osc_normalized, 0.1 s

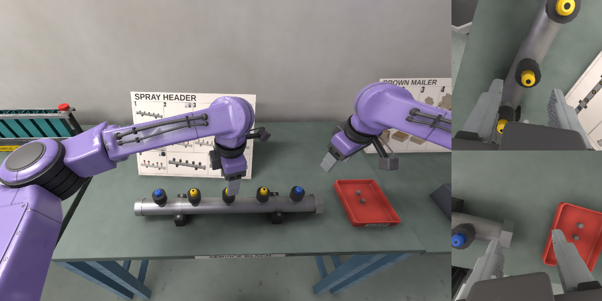R 503 -301 200, 20 -4 -98, 45 -88 13, 57. L 455 -10 174, 0 0 -100, 96 27 0, 54. Base. Head 0 46. Camera 131 0 623, 70 0 -72, 0 -100 0

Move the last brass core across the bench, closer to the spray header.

[0.065, 0.032, 0.008, -0.014, -0.030, 0.098, -0.27, 0.000, 0.000, 0.000, 0.000, 0.000, 0.000, -0.14, 0.000, 0.000, 0.000, 0.000, 0.000]
